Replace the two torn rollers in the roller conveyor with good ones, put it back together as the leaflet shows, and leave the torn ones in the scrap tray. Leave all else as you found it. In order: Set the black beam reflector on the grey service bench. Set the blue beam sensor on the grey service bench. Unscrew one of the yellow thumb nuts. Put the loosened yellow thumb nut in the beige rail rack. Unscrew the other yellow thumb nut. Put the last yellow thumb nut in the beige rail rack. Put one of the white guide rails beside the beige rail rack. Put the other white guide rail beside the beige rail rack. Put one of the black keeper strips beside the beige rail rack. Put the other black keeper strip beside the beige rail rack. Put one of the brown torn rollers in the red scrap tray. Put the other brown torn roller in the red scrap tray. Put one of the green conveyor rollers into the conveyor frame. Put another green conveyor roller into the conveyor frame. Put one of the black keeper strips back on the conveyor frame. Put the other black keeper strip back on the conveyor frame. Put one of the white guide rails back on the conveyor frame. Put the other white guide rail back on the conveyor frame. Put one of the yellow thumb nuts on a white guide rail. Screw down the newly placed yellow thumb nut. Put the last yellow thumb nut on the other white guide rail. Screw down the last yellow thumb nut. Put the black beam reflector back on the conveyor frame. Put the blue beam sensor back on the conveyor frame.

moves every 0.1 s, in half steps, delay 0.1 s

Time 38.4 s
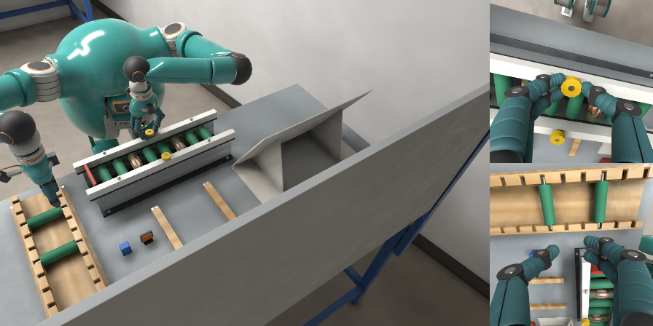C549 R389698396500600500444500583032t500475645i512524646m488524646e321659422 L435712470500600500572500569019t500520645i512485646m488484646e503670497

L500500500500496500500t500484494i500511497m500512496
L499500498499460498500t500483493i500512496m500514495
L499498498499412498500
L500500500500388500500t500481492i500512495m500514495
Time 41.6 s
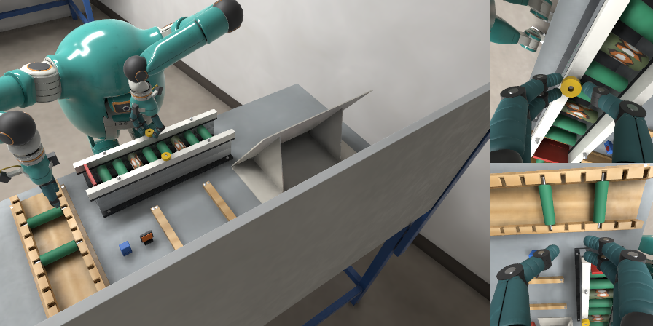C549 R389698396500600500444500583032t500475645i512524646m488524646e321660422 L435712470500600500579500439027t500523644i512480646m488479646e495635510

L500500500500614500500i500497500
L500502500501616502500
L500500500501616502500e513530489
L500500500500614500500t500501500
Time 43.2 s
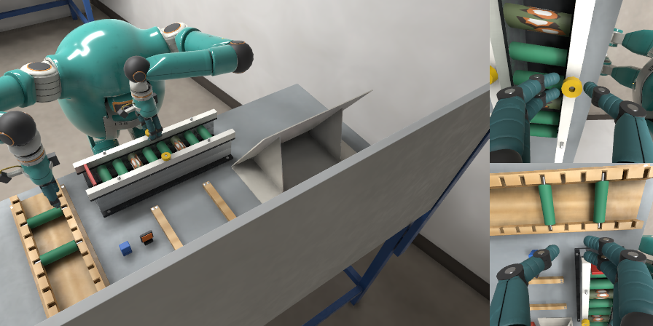C549 R389698396500600500444500583032t500475645i512524646m488524646e321660422 L435712470500600500446500584032t500525645i512476646m488477646e503661500

L500502500501614502500t500498500i500502500m500502500
L500500500501614502500t500496500i500504500m500504500e497520492
L500500500500614500500t500496500m500504500
L500500500500616500500t500496500i500504500m500504500
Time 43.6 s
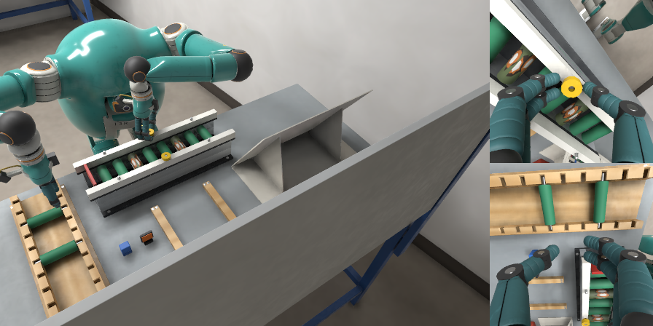C549 R389698396500600500444500583032t500475645i512524646m488524646e321659422 L435712470500600500529500596029t500523645i512478646m488478646e503667498

L500502500500612500500t500501500i500504500m500504500
L500500500500576500500i500504500m500504500
L500500500500530500500t500496499i500501500m500501500
Lt500487497i500506498m500506498
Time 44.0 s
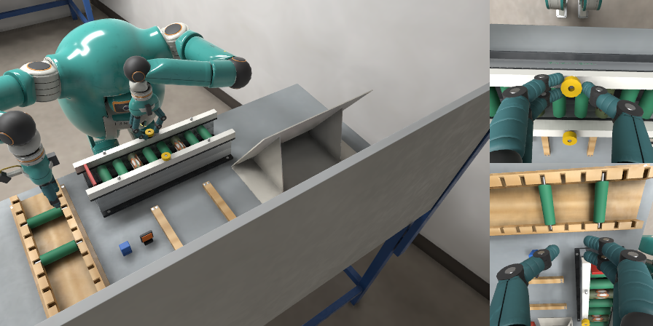C549 R389698396500600500444500583032t500475645i512524646m488524646e321659422 L435712470500600500587500550023t500523645i512482646m488483646e503672496

Lt500482494i500510496m500511496
L498500501500496500500i500511496
L497498499500460500500i500511496m500512496e499484503
L497496499500412500500t500484493i500512495m500512495
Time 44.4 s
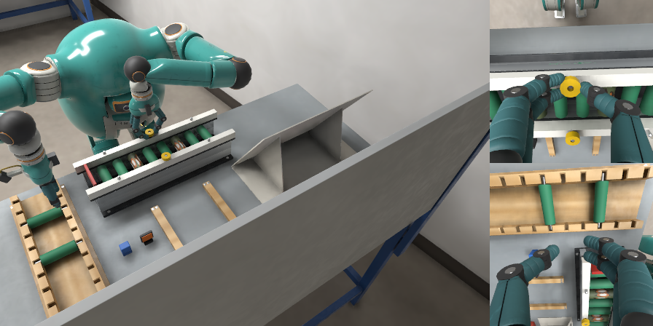C549 R389698396500600500444500583032t500475645i512524646m488524646e321659422 L435712470500600500587500549018t500519645i512484646m488484646e503672496

L498496501500386500500t500482492i500512495m500513495
L497496499500380500500t500481491i500513494m500513494e502468510
L497496499499380498500i500513495
L499496498499382498500
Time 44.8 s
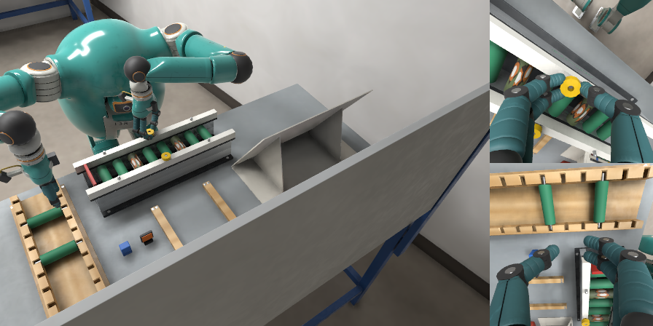C549 R389698396500600500444500583032t500475645i512524646m488524646e321659422 L435712470500600501530500596017t500519645i512484645m488485646e503667498

L499496498500382500500
L499496498498380501500e499464513
L499496498499380498500
L499496498499380498500
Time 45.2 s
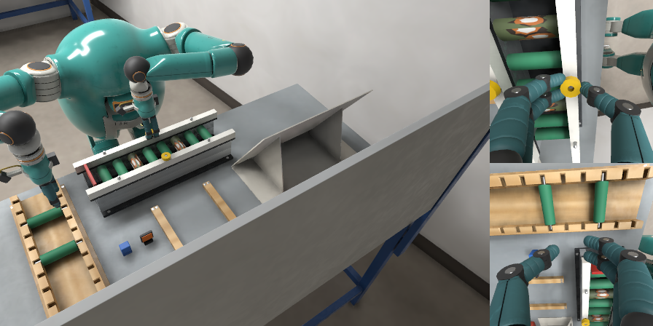C549 R389698396500600500444500583032t500475645i512524646m488524646e321659422 L435712470500600500444500583017t500519645i512484645m488485645e503661500

L501496497499380498500
L501496497499380498500e496468512
L501494497499380498500
L503494497499382498500
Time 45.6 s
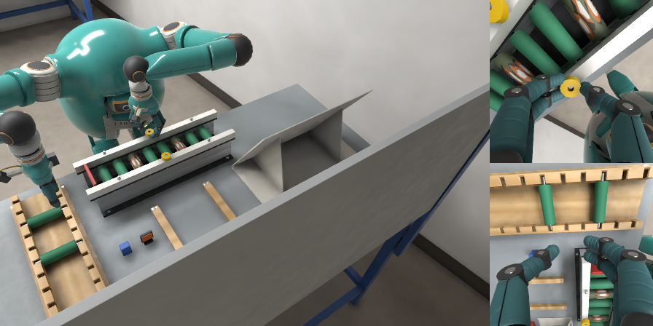C549 R389698396500600500444500583032t500475645i512524646m488524646e321659422 L435712470500600500400500507017t500518645i512484645m488485645e502654502

L504496499499382498500e493462515
L504496499499380498500
L504496499499380498500
L504496499499380498500
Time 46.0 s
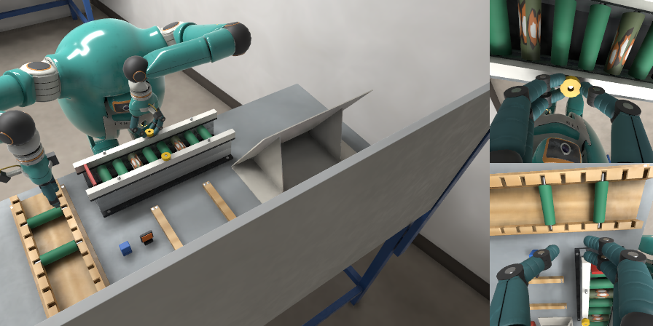C549 R389698396500600500444500583032t500475645i512524646m488524646e321659422 L435712470500600500432500427017t500518645i512484646m488485646e501647505

L503496501499382498500e487462518
L503494501499382498500
L503494501502382499500
L503496501502380499500e483462517
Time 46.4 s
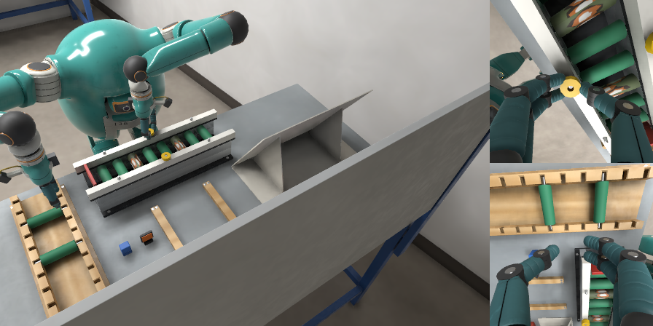C549 R389698396500600500444500583032t500475645i512524646m488524646e321660422 L435712470500600500514500401017t500518645i512484646m488485646e498640507

L503498501499380498500
L500498500499382498500
L500498500500382500500
L500496500500384500500
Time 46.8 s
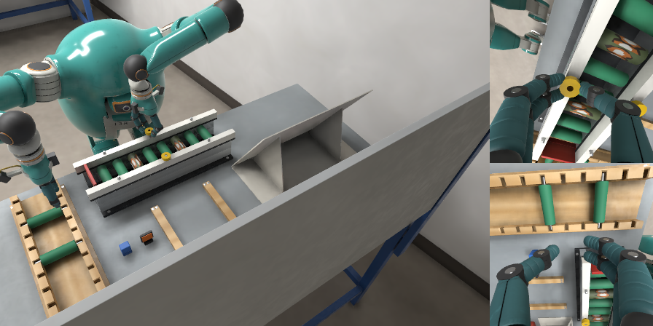C549 R389698396500600500444500583032t500475645i512524646m488524646e321659422 L435711470500600500587500450017t500518644i512484646m488484645e494632511

L501494502502422499500e480470514
L500490500502470499500
L500484500
L500480500
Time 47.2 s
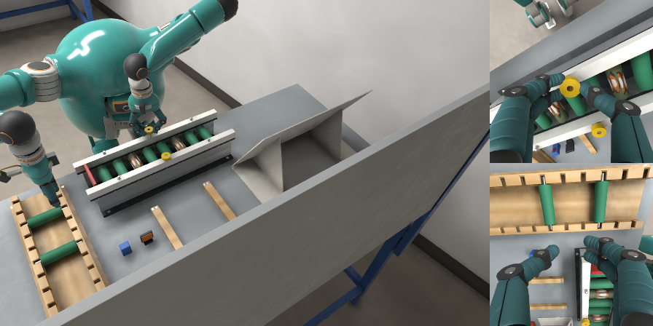C549 R389698396500600500444500583032t500475645i512524646m488524646e321659422 L435709470500600500600500505017t500518644i512484646m488484645e491627514

L500486500
L500494500
hold
hold
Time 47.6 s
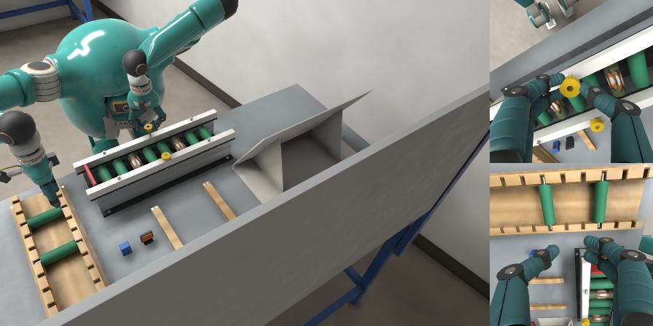C549 R389698396500600500444500583032t500475645i512524646m488524646e321659422 L435707470500600500600500505017t500518644i512484646m488484645e491626515

L507482491500504500500e510510498
L517466477500512500500e522522496
L537468450500526500500
L556480426500538500500
